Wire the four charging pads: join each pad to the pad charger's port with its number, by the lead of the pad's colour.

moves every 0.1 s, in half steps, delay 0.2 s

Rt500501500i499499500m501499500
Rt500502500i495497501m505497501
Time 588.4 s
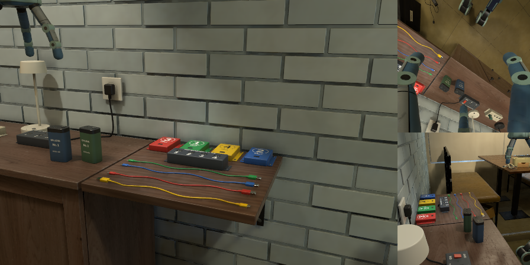C515 R407510434500600500403500524142t500418647i571541647m429541647e396430349

Rt500521506i480489506m520489506
Rt500529507i480489505m520489505
Rt500529506i480489504m520489504
Rt500530502i480488502m520488502
Rt500530499i480488500m520488500
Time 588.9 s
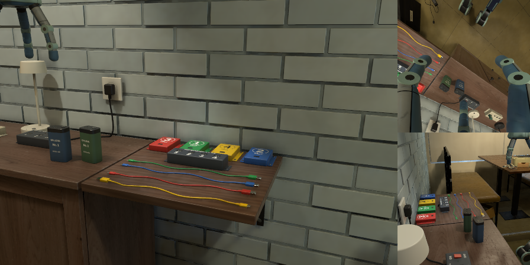C515 R407510434500600500403500524106t500441653i553531652m447531652e396430349

Rt500531496i482490499m518490499
Rt500532491i488493498m512493498
Rt500532485i492495497m508495497
Rt500526485i494496497m506496497
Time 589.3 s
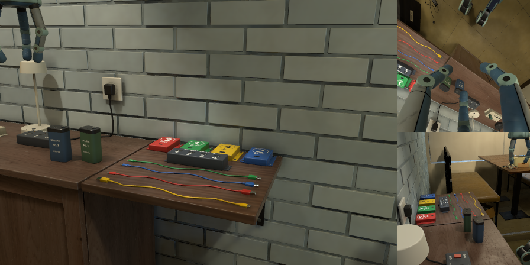C515 R407510434500600500403500524048t500478652i531518652m469518652e396430349

Ri495497497m505497497
Ri495498497m505498497
hold
R502504504499504502500t500500499
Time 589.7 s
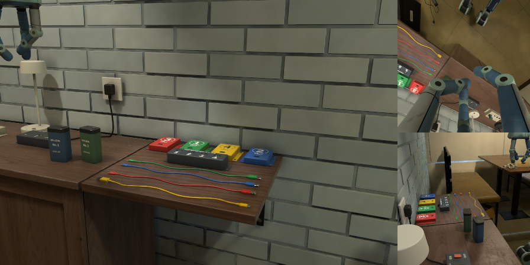C515 R407509434500600500403500524026t500508636i524514649m476514649e396430349

R507508510498512503500t500501496
R513514519496522505500t500501498
R518522526497530508500t500501497
R522526531496536509500t500501497
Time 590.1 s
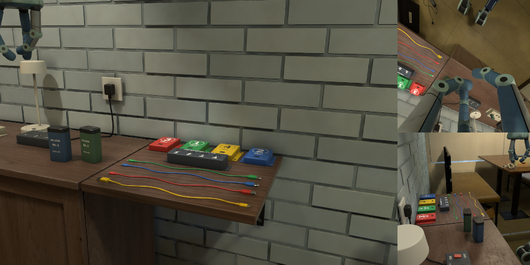C515 R408511435498600499405499530024t500509633i521513647m479513647e397431353

R522528531495536511500
R520528530496536509500t500502497
R519524531496536509500t500501497
R519522531496536509500t500501498
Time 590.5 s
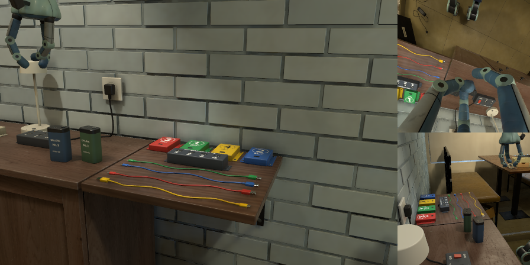C515 R413516442490599496416494554025t500511630i521513647m479513647e399433363

R522526531496536509500
R522526528496536509500
R522524528496536509500
R519524528496536509500
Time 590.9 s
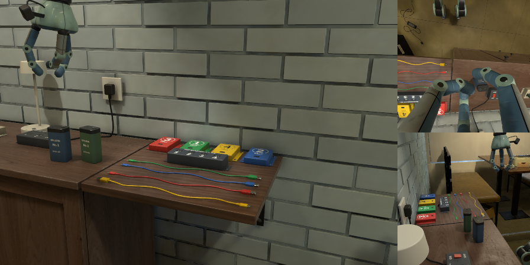C515 R417522448482598497435491576025t500512628i521513647m479513647e403436372

R519526528496536509500t500500501
R522526528496536509500
R520526530496536509500t500499502
R520526530496536509500
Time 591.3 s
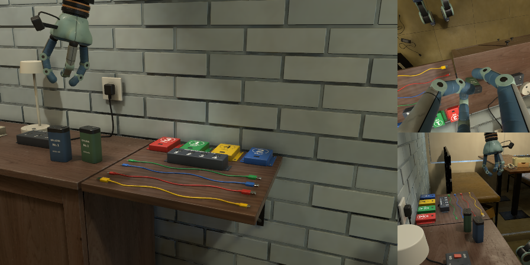C515 R421527455474597499459490591025t500512628i521513647m479513647e407440380

R520524530496536509500
R522524528496536509500t500501498
R522524528496536509500t500501497
R522524528496536509500
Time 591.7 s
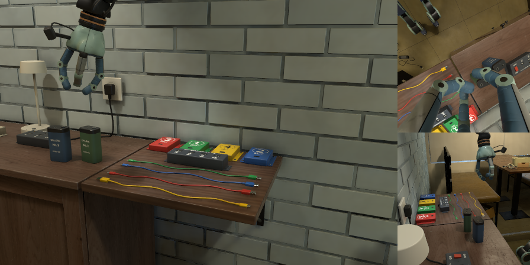C515 R426533462467594503487492599025t500511630i521513647m479513647e412444386

R523524529496536509500
R520524527497534508500t500500499
R518522526497532508500
R515516521497526508500
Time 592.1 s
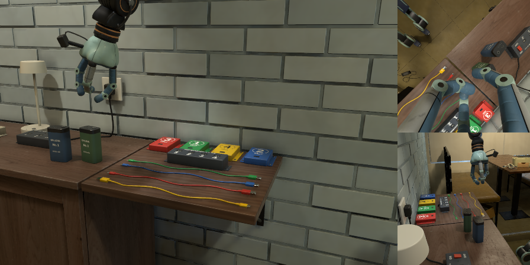C515 R431538468462592509515496599026t500512627i521513647m479513647e417449391

R511514515498520506500
R506508509500512503500t500500501
R502504501500504500500
hold
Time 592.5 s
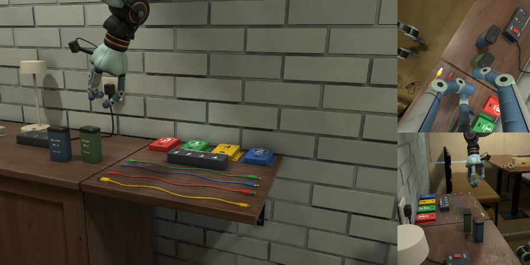C515 R433542472460591514532499595026t500512626i521513647m479513647e419451394

R500500500t500500502
hold
R503504502499504502500t500499502
R508510506494510505500t500499502
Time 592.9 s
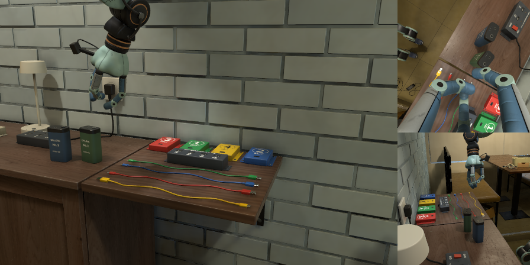C515 R434542472460591514533499594026t500512628i521513647m479513647e419451394

R513518509487516508500t500499501
R519524514483524513500t500501498
R523530516481528516500t500501497
R523532516479528515500t500501497
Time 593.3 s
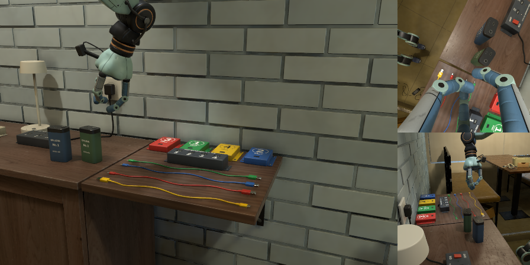C515 R436545474456589512544510589025t500511630i521513647m479513647e423456398

R522532518481528513500
R523530516481528513500
R524530515479530515500
R523530516481530516500
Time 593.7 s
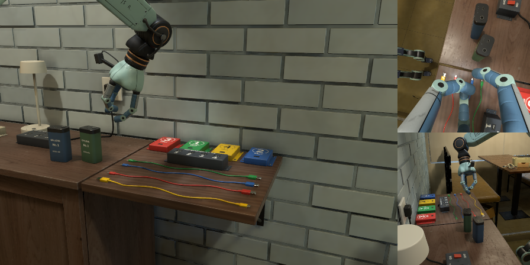C515 R441552478449586508560528575026t500512627i521513647m479513647e429466405

R523530516482528514500
R524530515481528513500
R524530515479528515500t500500501
R525532516481530516500
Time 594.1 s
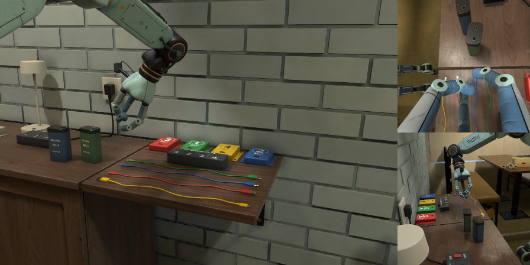C515 R446558481441581508570546555026t500512627i521513647m479513647e436478409

R524532518482530514500
R523530516481528513500t500499502
R522530518479528515500
R522532518481530516500t500499502
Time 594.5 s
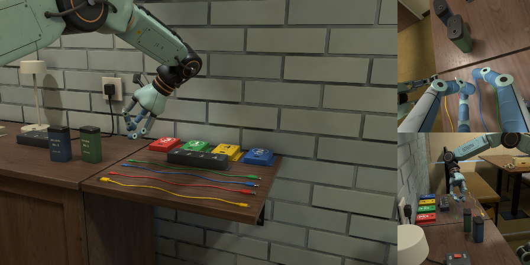C515 R451565485435575509574560531026t500512628i521513647m479513647e443491413

R523532516482528514500
R523530516482528514500t500501498
R520528517482528514500t500501497
R518526516483526513500
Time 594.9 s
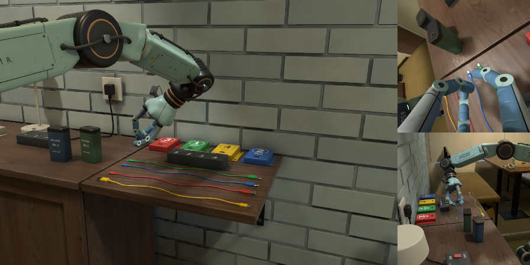C515 R456571489429569514570571505025t500511629i521513647m479513647e448507414

R516520512487520511500
R513516507490516507500t500500499
R508510503494510505500
R503504502
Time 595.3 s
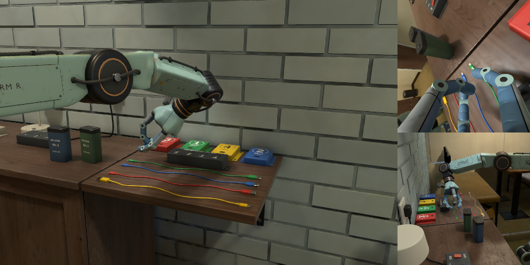C515 R459576491426565518564576486026t500512627i521513647m479513647e451522413

hold
Rt500500501
Rm502499500
Ri495497500m505497500
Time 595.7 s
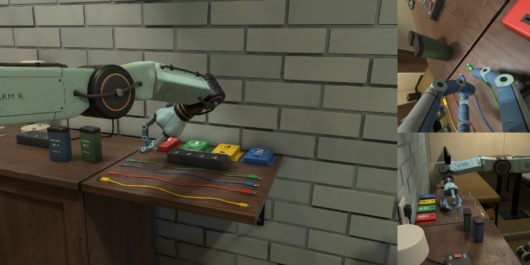C515 R460576492426564519562577484025t500512627i521513647m479513647e452527413

Rt500500502
Rt500499502
hold
Rt500499502
Rt500500501
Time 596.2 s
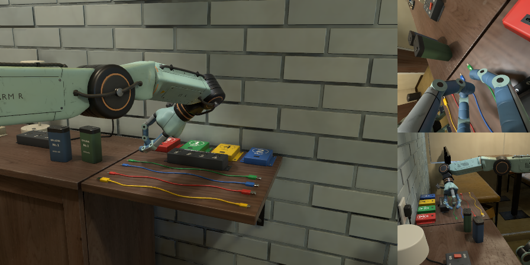C515 R460576492426564519562577484018t500512629i517510647m483510647e452527413

Rt500501498
Rt500501497
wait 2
Rt500500499
R493504503500502500500
R485506504500504500500
R476510505500508500500
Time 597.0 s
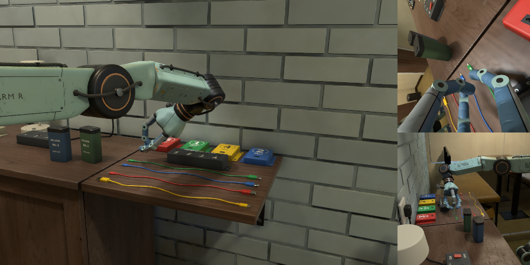C515 R460577492426564519562577484018t500512627i516510647m484510647e452524413

R474516506500510500500t500500501
R475520504500510497500
R478522504500510497500
R483522503500508500500t500499501
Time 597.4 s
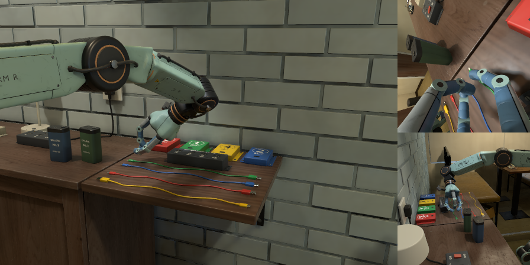C515 R454580493427564523561577480018t500512627i516510647m484510647e449510414

R490522503500504500500t500499502
R493520503
R496514502t500500502
R497508500
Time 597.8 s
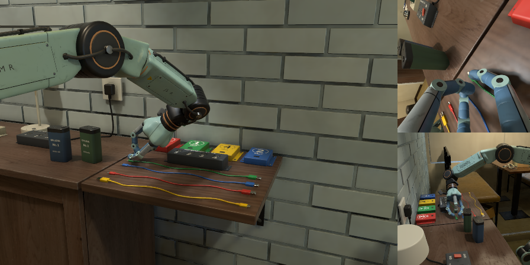C515 R451584494428564527560577478017t500512629i516510647m484510647e447509415

Rt500501498
hold
Rt500500497
hold
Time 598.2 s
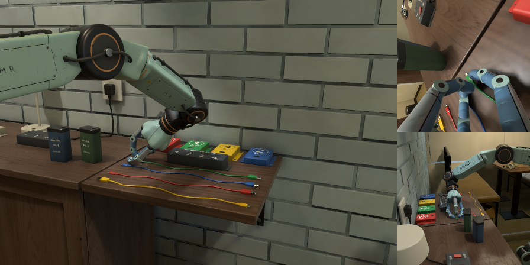C515 R450586494428564527560577478018t500512627i516510647m484510647e447509415

R500502500t500500499
R500504500
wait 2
Rt500500501
hold
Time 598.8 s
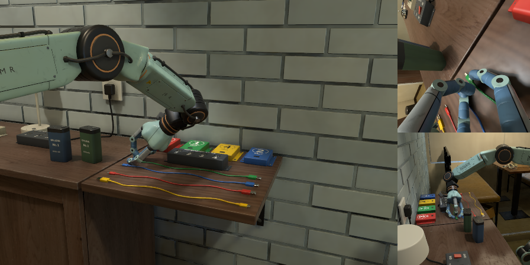C515 R450586494428564527560577478018t500512627i516510647m484510647e447509415

Ri492495500m508495500
Rt500499501i487492495m513492495
Rt500499502i486491494m514491494
Ri489493494m511493494
Ri493496496m507496496
hold
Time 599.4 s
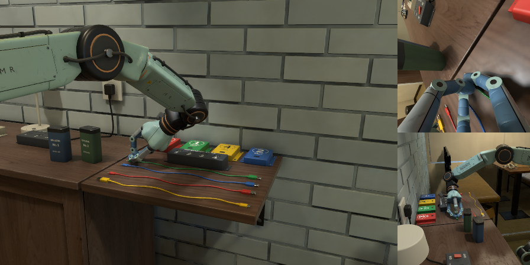C515 R450586494428564527560577478000t500511629i506502643m494502643e447509415

Rt500501498
hold
Rt500501498
hold
Rt500500499
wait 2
Ri511509503m489509503
Rt500500501
hold
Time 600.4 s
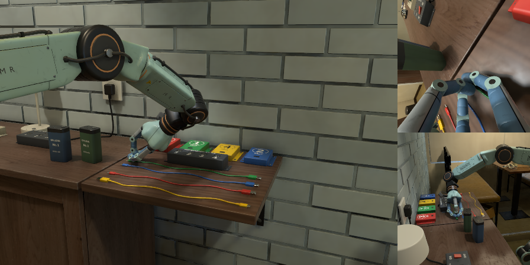C515 R450586494428564527560577478000t500512626i506501643m494501643e447509415

hold
Rt500499501
Rt500499502
hold
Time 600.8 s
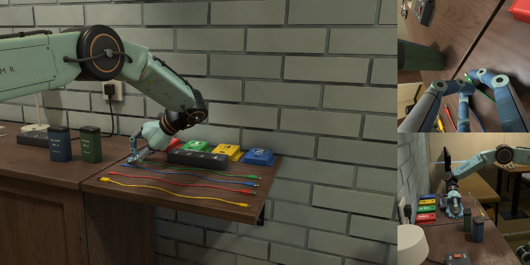C515 R450586494428564527560577478018t500512628i517509646m483509646e447509415

hold
hold
Rt500501498
Rt500501497
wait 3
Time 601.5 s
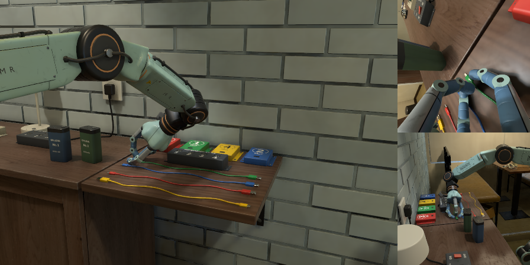C515 R450586494428564527560577478018t500512626i517510646m483510646e447509415

R500502500
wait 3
R500502500t500500501
hold
Rt500499501
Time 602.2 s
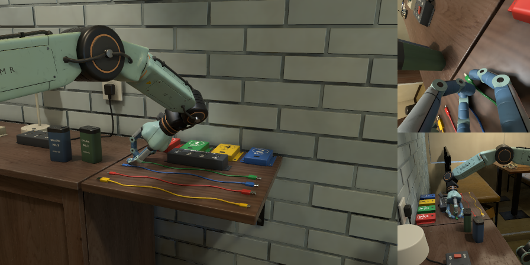C515 R450587494428564527560577478018t500512627i517510646m483510646e447510415

Rt500499501
Rt500499502
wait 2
R500502500t500501498
hold
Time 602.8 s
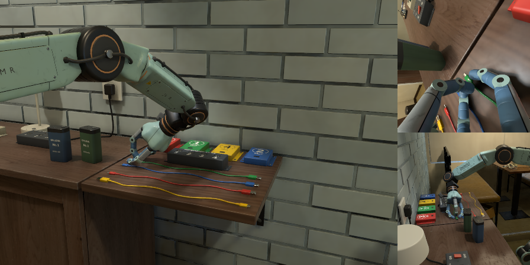C515 R450587494428564527560577478018t500511629i517510646m483510646e447510415

hold
Rt500500499i499500501
Rm501500501
hold
R500502500i499501501
Ri500502500
R500504500m500502500
Rt500500501i501503499m500502499
Ri502504499m499503499
Rt500500501i502505499m499505499
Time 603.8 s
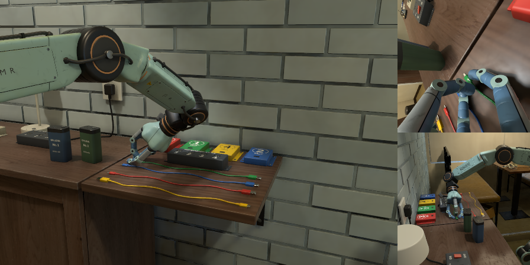C515 R451587494428564527560577478017t500512627i516509646m484509646e447510415

Rt500500501i502506500m498505500
Rt500499502i492495501m508496501
Ri492495501m508495501
hold
Rt500501498m505497499
Rt500501497i496499499m505499499
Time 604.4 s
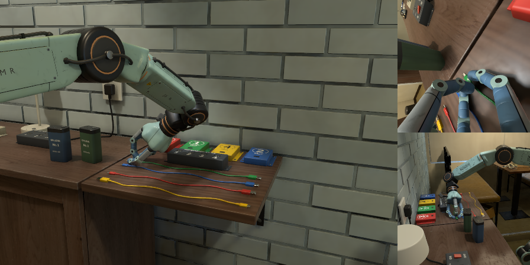C515 R451588494428564527560577478009t500511630i512506647m488506647e447510415

Ri495499500m505499500
Ri495498500
hold
Ri495499499
Ri496500499m503501499
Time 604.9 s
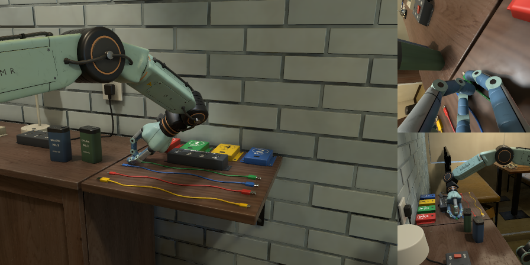C515 R451588494428564527560577478007t500512627i510504648m490504648e447510415

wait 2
R499498502
R500494500
R500490500
R501486498t500500502i496499499m503500500
R501484498i495498499m504498499
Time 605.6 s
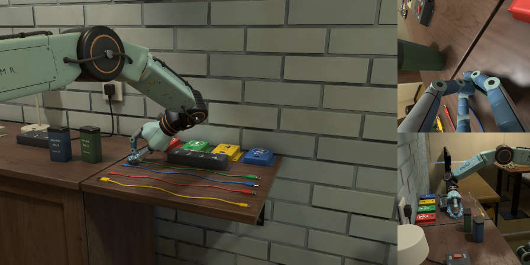C515 R451586494428564527560577478006t500512627i509504648m491505648e447509415

R500486500t500499502i494497499m505497499
R499490502m506496498
R497492500t500500499
Rt500501498i495500499m506498498
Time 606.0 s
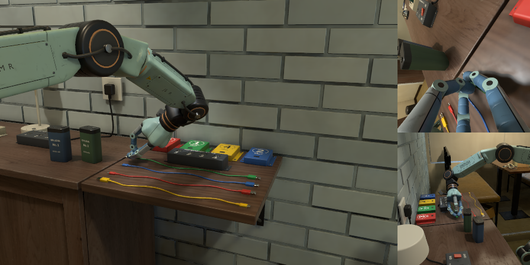C515 R451583494428564527560577478003t500511629i507502649m491504649e447507415

R500498500
hold
hold
R500506500
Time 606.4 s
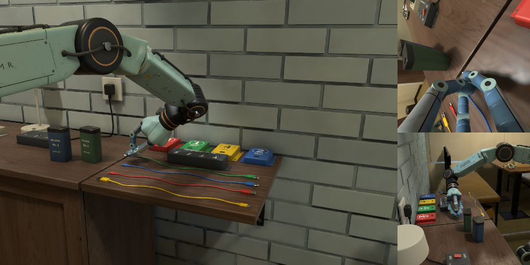C515 R450583494428564527560577478004t500512627i508502649m492504649e447506415

R500512500
R500516500
R500516500
R500514500
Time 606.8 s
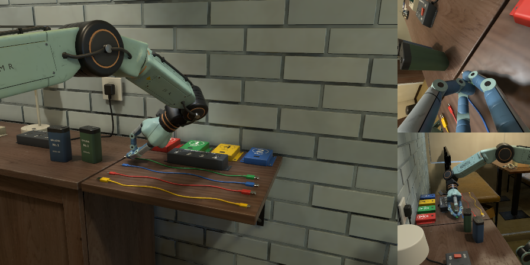C515 R450585494428564527560577478004t500512627i508502649m492503649e447508415

R500512500
hold
hold
R500502500
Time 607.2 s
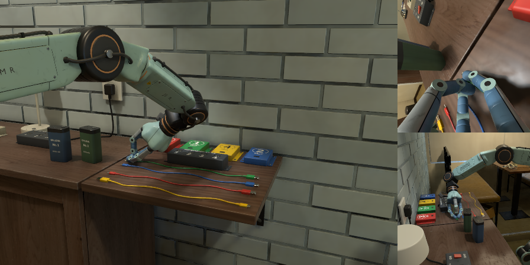C515 R450587494428564527560577478003t500512627i508501649m492502649e447510415

hold
Rt500499502i508504501m492504501
Rt500500499i508505500m492505500
hold
Ri509506500m494504500
R500500500i503503500m498502500
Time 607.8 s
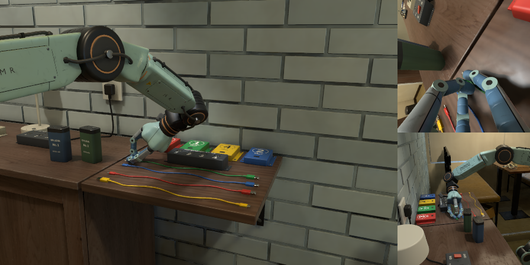C515 R450587494428564527560577478011t500512627i513504649m487505649e447510415

Ri500502500m498503500
Ri498501500m499503500
Ri496501500m500503500
Rt500500501i495502501m501503501
Rm502503501
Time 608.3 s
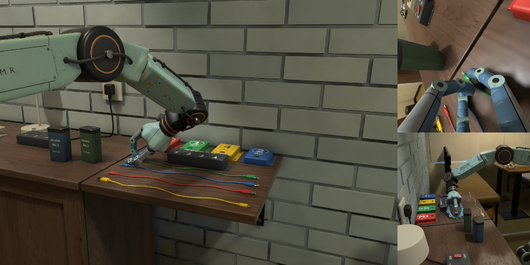C515 R450587494428564527560577478015t500512626i515506649m484507648e447510415

Rm503503502
Rt500500501i500502500
hold
hold
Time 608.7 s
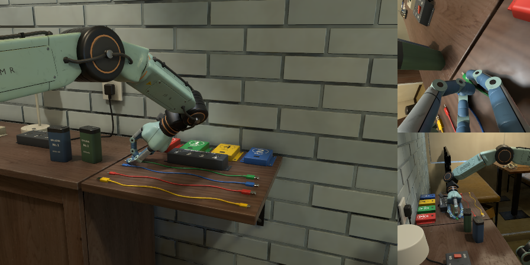C515 R451587494428564527560577478012t500512627i512507649m486507649e447510415

R500506500t500499502i505499500m498501499
R500510500i508499499m495501498
Ri510499500m492503499
R499504502t500501498i510502501m492506500
Ri506505502m493508502
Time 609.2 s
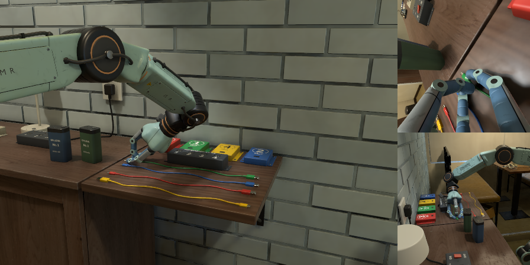C515 R451588494428564527560577478013t500511629i516504648m486505647e447510415

Ri500508503m495510505
Rt500500499i492503499m508500501
Ri484503498m511501500
Ri482507498m513503500
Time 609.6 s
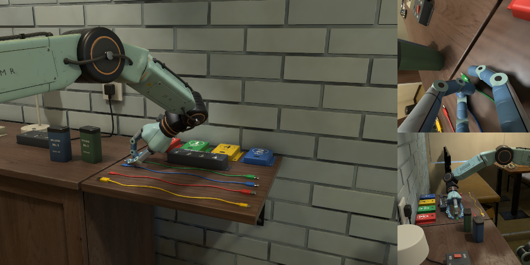C515 R451588494428564527560577478020t500512627i521505649m482507647e447510415

Ri484508499m513504500
Ri484508498m513504499
Ri483505496m516502496
Rt500500501i482502493m518501493
